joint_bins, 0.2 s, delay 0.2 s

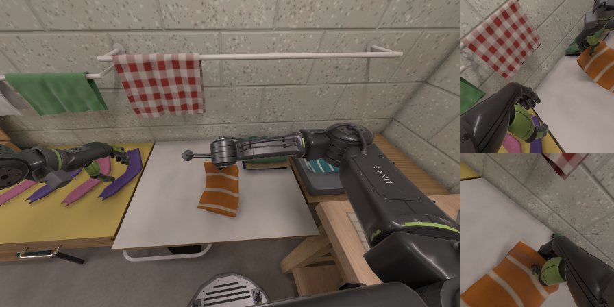R joints 84 22 -96 106 44 -86 95, 496 -29 108, 2 0 -100, 99 -11 2, 0, tips 17 43 122, 21 58 126, 4 58 125, -13 53 122, -27 55 109. L joints 65 85 -62 124 78 -46 16, 449 289 213, 19 -9 -98, -87 45 -21, 46, tips 14 -17 124, 21 -77 125, 4 -77 126, -13 -78 122, -28 -80 109. Torso joints 434. Base. Head -8 45. Camera 103 -9 586, 70 -10 -71, -14 -99 0

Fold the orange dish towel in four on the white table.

129 128 129 130 129 126 128 0 128 128 128 128 128 128 128 128 128 128 127 128 127 127 128 128 128 128 128 128 128 128 121 128 128 128 128 128 128 128 128 128 128 128 128 128 128 128 128 128 128 128 128 128
